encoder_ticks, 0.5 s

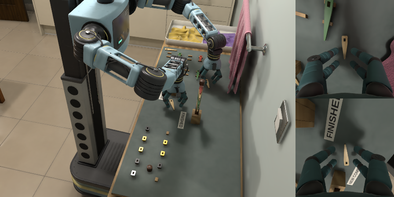R joints 82 23 -108 106 76 -72 -114, 376 -30 44, 0 1 -100, -93 -35 -1, 43, tips 19 -30 132, 19 29 132, -19 29 131, -19 -29 132. L joints 76 38 -94 85 -100 76 67, 514 184 54, 0 0 -100, 95 31 0, 27, tips 19 22 131, 19 -21 131, -19 -21 131, -19 21 131. Torso joints 705. Base. Camera 527 -1064 976, -20 73 -66, 96 27 2
2976,2307,818,3256,2909,1234,753,43,19,-30,132,19,29,132,-19,29,131,-19,-29,132,2909,2483,976,3013,905,2913,2805,27,19,22,131,19,-21,131,-19,-21,131,-19,21,131,705,0,0,2048

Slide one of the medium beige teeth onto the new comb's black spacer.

2976,2307,818,3255,2909,1234,753,112,19,-66,131,19,66,132,-19,66,132,-19,-66,132,2909,2483,976,3013,905,2913,2805,27,19,22,131,19,-21,131,-19,-22,131,-19,21,131,705,0,0,2048
